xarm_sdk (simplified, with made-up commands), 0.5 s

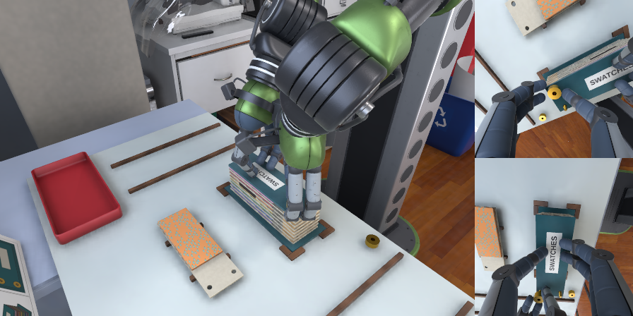R 462 117 94, 0 0 -100, -98 -18 0, 17, tips 0 -17 145, 12 16 146, -12 17 146. L 480 222 98, 1 0 -100, -54 -84 0, 24, tips 0 21 146, 12 -20 147, -12 -20 147. Base. Camera 749 465 446, -46 -66 -60, -81 59 -3
right.set_servo_cartesian([461.9, 116.9, 94.2, -179.9, 0.0, -79.5])
right.set_gripper_position(114)
right.move_thumb(0.0, -17.5, 144.8)
right.move_index(11.5, 16.4, 145.9)
right.move_middle(-11.5, 16.6, 145.9)
left.set_servo_cartesian([480.3, 222.2, 98.1, -179.8, -0.2, -32.9])
left.set_gripper_position(161)
left.move_thumb(0.0, 21.1, 145.6)
left.move_index(11.5, -19.6, 146.9)
left.move_middle(-11.5, -20.1, 146.9)
base.move(0.0, 0.0, 0.0)

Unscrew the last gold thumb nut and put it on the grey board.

right.set_servo_cartesian([461.4, 116.2, 91.8, -180.0, 0.0, -79.5])
right.set_gripper_position(125)
right.move_thumb(0.0, -17.7, 144.3)
right.move_index(11.5, 17.0, 146.1)
right.move_middle(-11.5, 16.9, 146.0)
left.set_servo_cartesian([480.7, 222.3, 98.3, -180.1, 0.2, -39.7])
left.set_gripper_position(125)
left.move_thumb(0.0, 17.6, 145.6)
left.move_index(11.5, -15.7, 146.9)
left.move_middle(-11.5, -16.1, 146.9)
base.move(0.1, -0.1, 0.0)
